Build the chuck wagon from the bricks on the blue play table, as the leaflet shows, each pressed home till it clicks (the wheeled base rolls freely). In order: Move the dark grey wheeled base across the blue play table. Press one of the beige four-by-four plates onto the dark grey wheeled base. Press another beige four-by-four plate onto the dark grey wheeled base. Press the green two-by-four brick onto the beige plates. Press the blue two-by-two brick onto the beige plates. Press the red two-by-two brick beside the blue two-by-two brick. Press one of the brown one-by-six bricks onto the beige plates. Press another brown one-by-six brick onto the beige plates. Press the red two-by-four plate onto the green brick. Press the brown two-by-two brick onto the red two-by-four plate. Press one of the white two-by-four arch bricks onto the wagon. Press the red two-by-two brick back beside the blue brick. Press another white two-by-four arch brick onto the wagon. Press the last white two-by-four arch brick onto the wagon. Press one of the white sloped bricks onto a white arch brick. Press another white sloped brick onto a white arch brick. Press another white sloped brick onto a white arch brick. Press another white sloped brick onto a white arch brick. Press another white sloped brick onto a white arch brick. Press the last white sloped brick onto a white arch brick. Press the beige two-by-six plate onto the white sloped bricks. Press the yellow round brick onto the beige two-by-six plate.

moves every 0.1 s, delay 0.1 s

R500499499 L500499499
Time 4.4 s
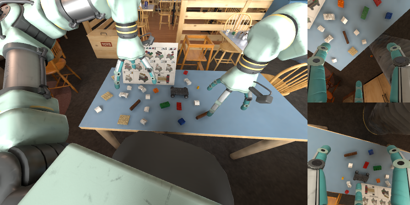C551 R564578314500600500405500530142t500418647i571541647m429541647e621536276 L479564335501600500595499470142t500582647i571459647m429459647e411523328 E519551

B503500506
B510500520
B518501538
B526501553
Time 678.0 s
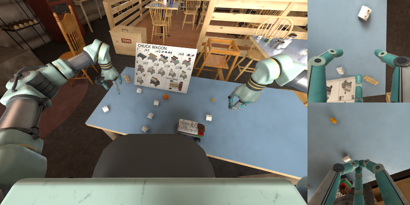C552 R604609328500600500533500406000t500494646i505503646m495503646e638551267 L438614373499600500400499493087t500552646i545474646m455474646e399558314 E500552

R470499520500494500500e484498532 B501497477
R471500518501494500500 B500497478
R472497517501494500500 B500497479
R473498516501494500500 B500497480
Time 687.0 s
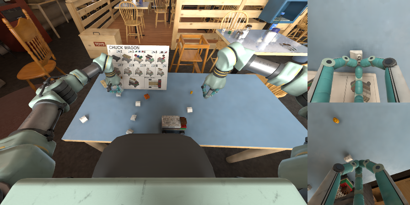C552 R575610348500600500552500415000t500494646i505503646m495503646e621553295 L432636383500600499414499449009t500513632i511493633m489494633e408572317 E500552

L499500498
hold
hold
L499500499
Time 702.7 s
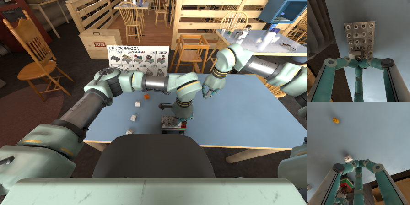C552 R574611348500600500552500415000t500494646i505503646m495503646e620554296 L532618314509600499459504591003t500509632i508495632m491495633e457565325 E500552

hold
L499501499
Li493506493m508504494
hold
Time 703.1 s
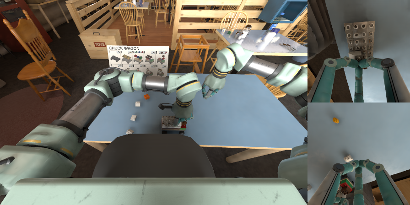C552 R574611348500600500552500415000t500494646i505503646m495503646e620554296 L532618314509600499459504591003t500509632i508495632m491495633e457565325 E500552

L499499499t500492494i491507492m510505493
Lt500491493i490507491m511506492
hold
hold
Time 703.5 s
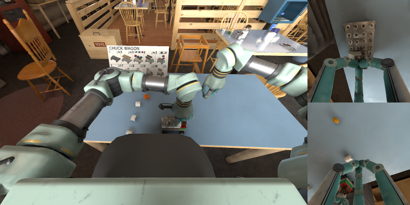C552 R574611348500600500552500415000t500494646i505503646m495503646e620554296 L532618314509600499459504591003t500509632i508495632m491495633e457565325 E500552

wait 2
Lt500493494i492507493m509504494
Lt500493495i493506494
L499500499
hold
L499501499
Lt500492494i492507492m510505493
Lt500491493i490508491m511505492
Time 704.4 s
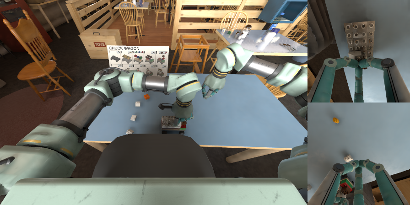C552 R574611348500600500552500415000t500494646i505503646m495503646e620554296 L532618314509600499459504591003t500509632i508495632m491495633e457565325 E500552

Lm512506491
hold
hold
L499502499
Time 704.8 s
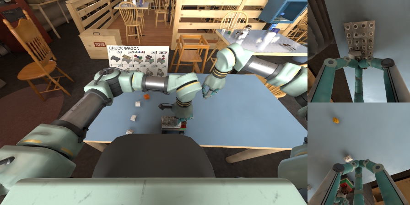C552 R574611348500600500552500415000t500494646i505503646m495503646e620554296 L532618314509600499459504591003t500509632i508495632m491495633e457565325 E500552

L499505498
L499507498
L499507498
L499507498
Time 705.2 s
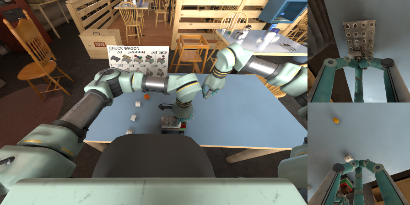C552 R574611348500600500552500415000t500494646i505503646m495503646e620554296 L532619314509600499459504591003t500509632i508495632m491495633e457566325 E500552

L499508499
L499508499
L499509499
Lt500491495i488507492m513507490
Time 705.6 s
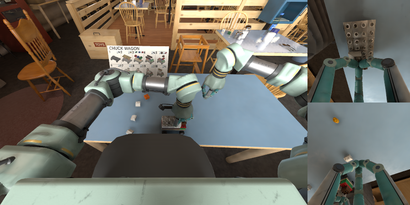C552 R574611349500600500552500415000t500494646i505503646m495503646e620554296 L532619314509600499459504591004t500509631i508495631m491495633e458566325 E500552

hold
L498509499
hold
hold
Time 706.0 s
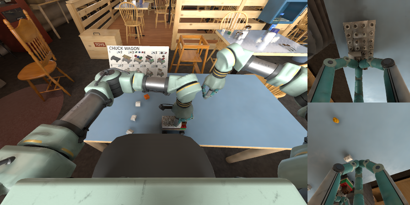C552 R574611349500600500552500415000t500494646i505503646m495503646e620554296 L532619314510600499459504591004t500509631i508495631m491495632e458566325 E500552

hold
L498509499
L498512499
L498514499
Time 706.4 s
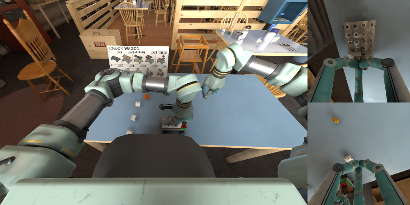C552 R574611349500600500552500415000t500494646i505503646m495503646e620554296 L532619314510600499459504591004t500509631i508495631m491495632e458566325 E500552

L498515499
L498516499
hold
L498516498
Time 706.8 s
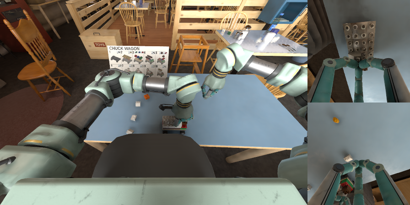C552 R574611349500600500552500415000t500494646i505503646m495503646e620554296 L533620315510599500459504591004t500509630i508494631m490494631e458567325 E500552

L498517498
hold
hold
L497517498
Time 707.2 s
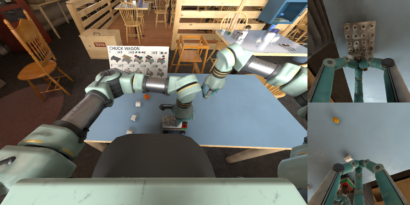C552 R574611349500600500552500415000t500494646i505503646m495503646e620554296 L533620315510599500459504591004t500509630i508494630m490494631e458567325 E500552

hold
L497518498
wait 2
L497515498
L497511498
L496506499
L496504499
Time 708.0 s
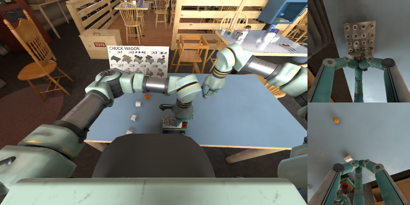C552 R574611349500600500552500415000t500494646i505503646m495503646e620554296 L533620315510600500459504591004t500509630i509494630m490494631e458567326 E500552

L496502499
L497502498
L498501498500500500500
L498501498
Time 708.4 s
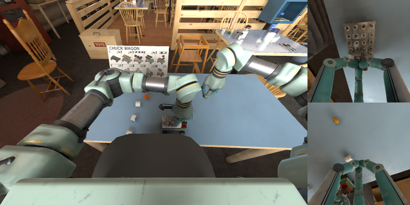C552 R574611349500600500552500415000t500494646i505503646m495503646e620554296 L532619314509600499459505591004t500509631i508494631m490494632e457566325 E500552

L498500499
hold
hold
hold
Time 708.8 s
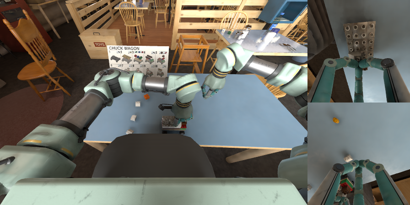C552 R574611348500600500552500415000t500494646i505503646m495503646e620554296 L532619314509600499459505591004t500509632i508495632m491495633e457566325 E500552

L499498499t500493495i490506492m511506491
Lt500497498i496503497m505503497
L499497499t500501500i501500500m499500500
Lt500502500i502499500m498499500
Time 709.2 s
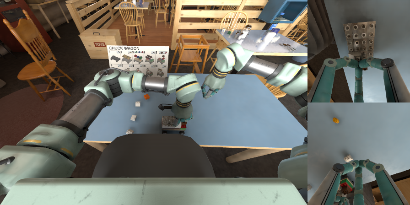C552 R574611348500600500552500415000t500494646i505503646m495503646e620554296 L532619314509600499459505591004t500509632i508495632m491495633e457566325 E500552

Lt500503500i503498500m497498500
Lt500503500
Lm499499500
hold
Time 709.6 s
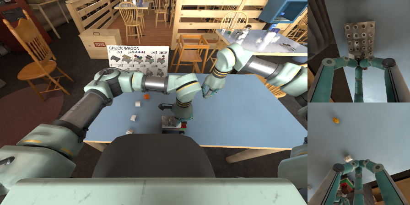C552 R574611348500600500552500415000t500494646i505503646m495503646e620554296 L532619314509600499459505591010t500512632i511493632m488493633e457565325 E500552

hold
L499497499
L499494499t500501501
L499491499
L499490498
L499489498
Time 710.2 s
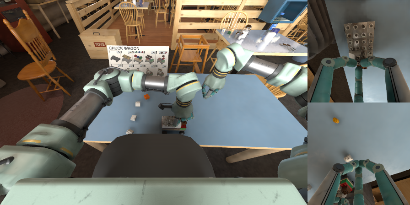C552 R574611348500600500552500415000t500494646i505503646m495503646e620554295 L532618314509600499459505591011t500513633i511493632m488493633e457565325 E500552

L499490499
L499492499
hold
L499497499
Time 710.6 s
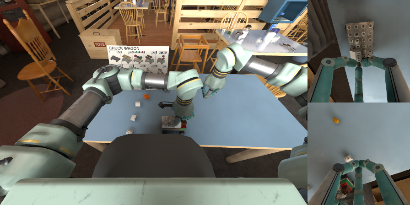C552 R574611348500600500552500415000t500494646i505503646m495503646e620554296 L532615314509600499459505591011t500514633i511493632m488493633e457563325 E500552

hold
hold
L497494500t500508500i508496500m493496500
L494491500t500512500i510494500m490494500
L484489501500502500500
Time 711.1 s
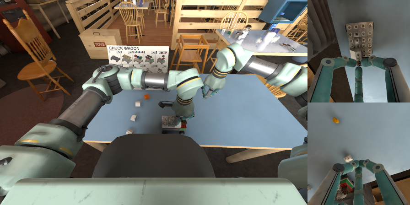C552 R574611348500600500552500415000t500494646i505503646m495503646e620554296 L531614314509600499459505591014t500516633i513492632m487492633e457562325 E500552

L475491501500504501500
L465494502500510501500
L460497502500516501500i501500500
L455498502500521501500
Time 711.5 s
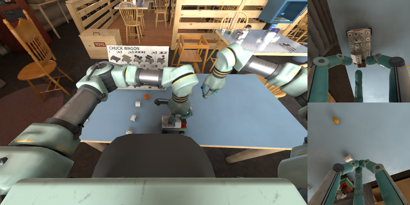C552 R574611348500600500552500415000t500494646i505503646m495503646e620554296 L525612314509600499463504593034t500525633i521487632m478487633e451560326 E500552

L453498502500524501500e456495500
L453498503500525501500
L454498504500525501500
L454499504501525501500
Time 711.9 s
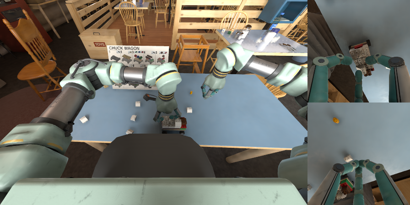C552 R574611348500600500552500415000t500494646i505503646m495503646e620554295 L512611315507600497486504599034t500526633i521488632m478487633e438558327 E500552

L454499504501525501500
L453499504501525501500
L453499504500525501500
L453498503500525501500
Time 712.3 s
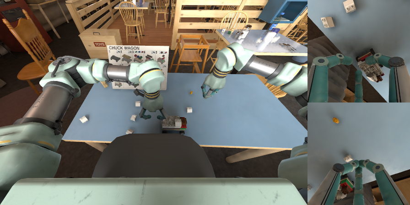C552 R574611348500600500552500415000t500494646i505503646m495503646e620553295 L498611317506600496513503599034t500526633i521488632m478487633e424554325 E500552

L453498503500525501500
L453498503501525500500
L453498503501525500500
L453499503501525500500
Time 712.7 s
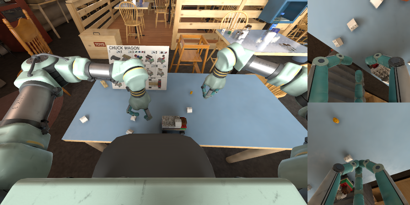C552 R574611348500600500552500415000t500494646i505503646m495503646e621553295 L483611319504600495539503592034t500526633i521488632m478487633e411550321 E500552

L453500503501525501500
L454500503501525501500
L454501503501525501500
L454501503501525500500
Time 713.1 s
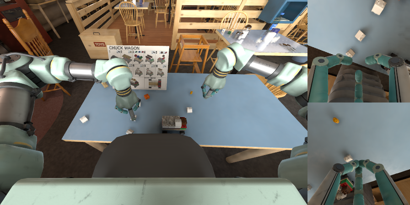C552 R575611348500600500552500415000t500494646i505503646m495503646e621553295 L469611320502600496562502578034t500526633i521488632m478487633e398547315 E500552

L454502503501525500500
L454503503501525500500
L454505503501525501500
L454506503501525501500
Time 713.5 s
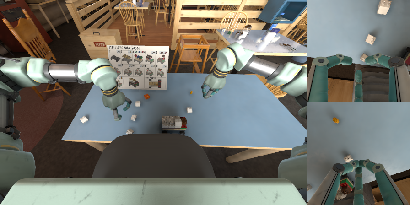C552 R575611348500600500552500415000t500494646i505503646m495503646e621553295 L455612322501600496581501559034t500526633i521488632m478487633e386544307 E500552

L454506503501525500500
L454507503501525500500
L454507504501525500500
L454507504501526500500
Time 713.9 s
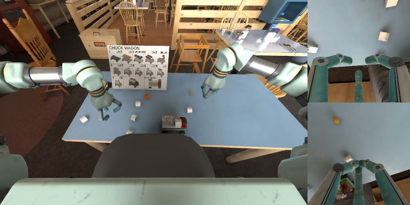C552 R575611348500600500552500415000t500494646i505503646m495503646e621553295 L440614323500600497594501535034t500526633i521488632m478487633e377543297 E500552

L454507504501525500500
L454506503501525500500
L454505503501525500500
L454505503501525500500
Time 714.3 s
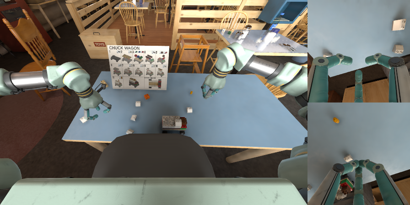C552 R575611348500600500552500415000t500494646i505503646m495503646e621553296 L426617325500600498600500508034t500526633i521488632m478487633e369544287 E500552

L454505504501526500500
L454506503501526500500
L455506502501526500500
L454506501500525500500
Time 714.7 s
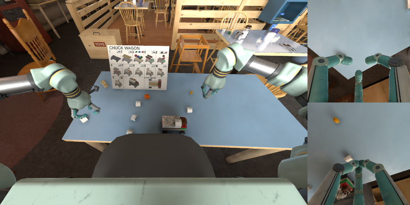C552 R575611348500600500552500415000t500494646i505503646m495503646e621553296 L412619326500600499598500481034t500526633i521488632m478487633e363544278 E500552

L455505502501524500500
L457504502500519500500
L462504502501513500500
L469503501
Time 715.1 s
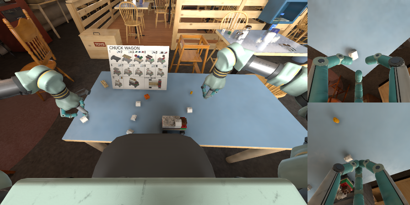C552 R575611349500600500552500415000t500494646i505503646m495503646e621553296 L398621327500600500590500456034t500526633i521488632m478487633e359546270 E500552

L476502500
L485501500500501500500
hold
hold
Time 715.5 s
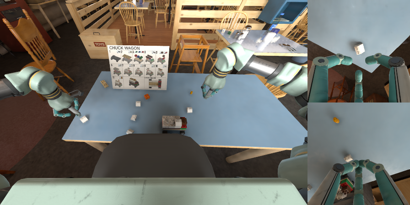C552 R575611349500600500552500415000t500494646i505503646m495503646e621553296 L389622328500600500587500451034t500526633i521488632m478487633e358547266 E500552

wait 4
L501498499
L502498499
hold
hold
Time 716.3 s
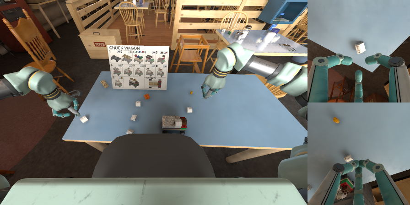C552 R575611349500600500552500415000t500494646i505503646m495503646e621553296 L388622328500600500587499451034t500526633i521488632m478487633e358547266 E500552

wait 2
Rt500518489i478487482m523487482
Rt500500499i494496496m507496496
Rt500465508i529516508m471517508
Rt500435503i551530505m449530505
Rt500439500i557534501m444533501
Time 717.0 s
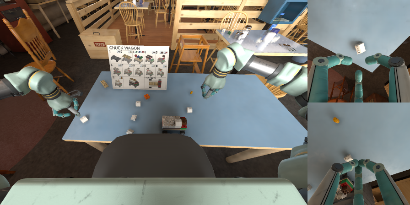C552 R575611349500600500552500415008t500485649i509505648m491505648e621553296 L389622328500600500587499451034t500526633i521488632m478487633e358547266 E500552

Rt500464495m461522495
Rt500482494i523513493m477513493
Rt500490496
Rt500493497
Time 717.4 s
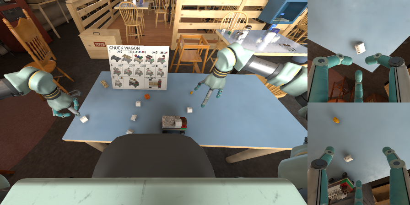C552 R575611349500600500552500415136t500423649i565538649m435538649e621553296 L389622328500600500587499451034t500526633i521488632m478487633e358547266 E500552

Rt500497499i502501499
hold
Rt500505501i497499500m503499500
R499500499500503500500t500514501i490494500m510494500
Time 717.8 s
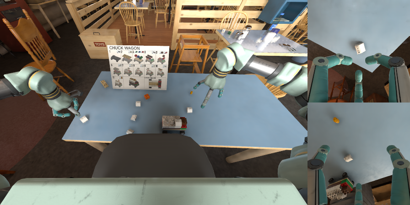C552 R575611349500600500552500415142t500417646i571541647m429541647e621553296 L389622328500600500587499451034t500526633i521488632m478487633e358547266 E500552

R497502498500506500500t500513500i490494500m510494500
R495504498500511500500t500509499i491495499m509495499
R492507498500515500500t500506499i491495499m509495499
R490509498500519500500t500505500i491495500m510494500
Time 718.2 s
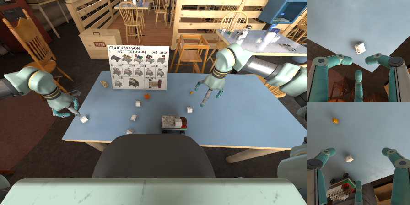C552 R574611348500600500548500412122t500431647i559534647m441534647e621554296 L389622328500600500587499451034t500526633i521488632m478487633e358547266 E500552

R488511497500522500500t500505500i490494500m511494500
R488511497500524500500t500507500i489494500m511494500
R488511497500525500500t500508500i490494500m511494500
R488511497501525500500t500508500i490494499m511494498
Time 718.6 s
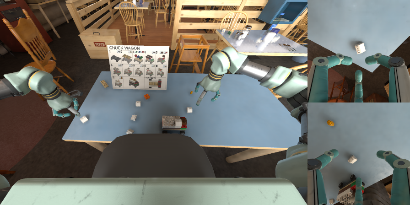C552 R570615348501600500527499404098t500438647i547527647m453527646e619557297 L389622328500600500587499451034t500526633i521488632m478487633e358547266 E500552

R487511497500525500500t500508500i490494494m510494493
R487511498500525500500t500509500i490494491m510494490
R487511498500525500500t500509500i489493488m511494489
R487512498500525500500t500512495i490494492m510494493
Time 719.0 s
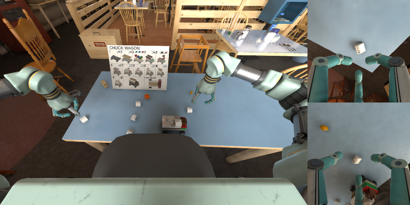C552 R566618347501600500500500400069t500449647i534520641m467519640e617561299 L389622328500600500587499451034t500526633i521488632m478487633e358547266 E500552

R487513498500525500500t500512491i490495495m509495496
R487513498500525500500t500512488i491495498m508495498
R488513498500525500500t500512491i489494499m511493499
R488513498501525500500t500509495i489494500m510494500
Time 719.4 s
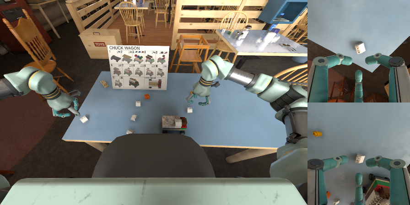C552 R562623347501600499473499404041t500465638i522513633m479513633e615566301 L389622328500600500587499451034t500526633i521488632m478487633e358547266 E500552

R488513497501525500500t500507498i496497500m504498500
R489514497500525500500t500505500i496497500m504498500
R490514498500524500500t500504500
R492514498500521500500t500507500
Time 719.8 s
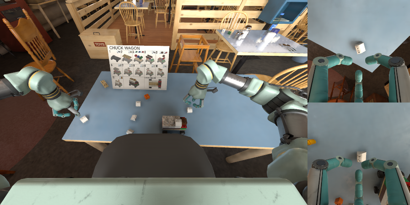C552 R558627347501600500448500414021t500475633i513507633m487508633e612571302 L389622328501600500587499451034t500526633i521488632m478487633e358547266 E500552

R495515498500517500500t500506500
R497515498500512500500t500506500
R498514499t500505500
R499512499t500501499i499500499m501499499
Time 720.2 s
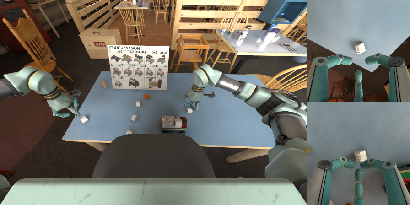C552 R556632346501600499432500427013t500482633i511506633m489506633e610575302 L389622328501600500587499451034t500526633i521488632m478487633e358547266 E500552

R500510499t500502498i496498497m504498497
Rt500501499i498499499m501499499
Rt500503499i497498498m503498498
Rt500505498i495497497m505497497
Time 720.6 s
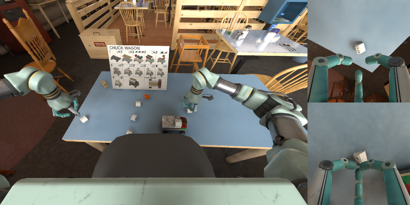C552 R555636346501600499430500429008t500485631i509505631m491505631e610578302 L389622328501600500587499451034t500526633i521488632m478487633e358547266 E500552

hold
Rt500500502i504502503m496502503
Rm496503503
Rt500498502
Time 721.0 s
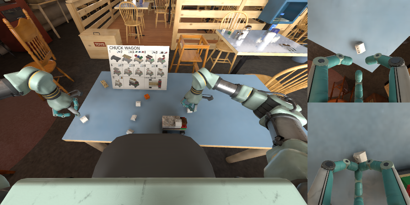C552 R555636346501600499430500428002t500489631i508503630m493504630e610578302 L389622328501600500587499451034t500526633i521488632m478487633e358547266 E500552

hold
R501499499i500501500
R502499499
hold
hold
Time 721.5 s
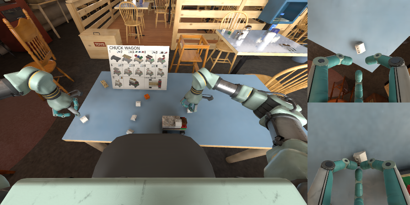C552 R556636346501600499430500428009t500487633i511506633m489506633e610578302 L389622328501600500587499451034t500526633i521488632m478487633e358547266 E500552

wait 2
R501500499
R501500498
hold
R501500498
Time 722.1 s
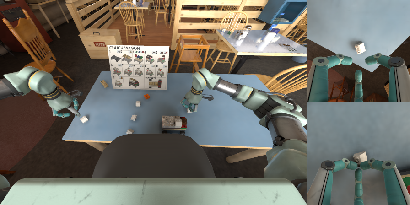C552 R556636346501600499430500428009t500487632i511506633m489506633e610578301 L389622328501600500587499451034t500526633i521488632m478487633e358547266 E500552

R501500499
R501501499
hold
hold
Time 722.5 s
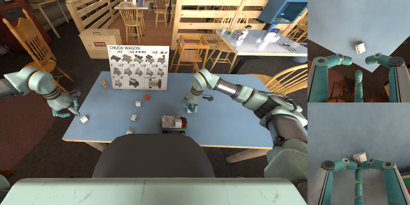C552 R556637346501600499430500428009t500487632i511506633m489506633e610578301 L389622328501600500587499451034t500526633i521488632m478487633e358547266 E500552

R501500500
hold
R500500499
R500500499
R500501499
hold
